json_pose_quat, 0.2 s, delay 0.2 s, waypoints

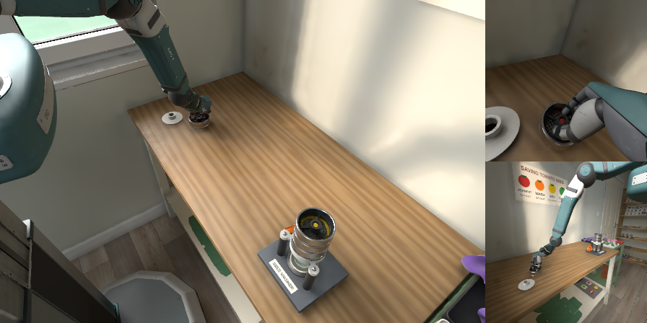R 498 444 34, -11 31 -95, 94 33 0, 14, tips 15 26 125, 15 67 125, 6 43 74. Camera 259 -436 718, 30 62 -72, 90 -43 0
{"arm": {"position": [0.498, 0.444, 0.034], "rotation": [0.134, -0.570, -0.805, -0.095], "gripper": 0.014, "thumb": [0.015, 0.026, 0.125], "index": [0.015, 0.067, 0.125], "middle": [0.006, 0.043, 0.074]}}

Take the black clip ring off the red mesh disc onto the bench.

{"arm": {"position": [0.498, 0.444, 0.029], "rotation": [0.130, -0.567, -0.808, -0.091], "thumb": [0.015, 0.026, 0.124], "index": [0.015, 0.068, 0.125]}}
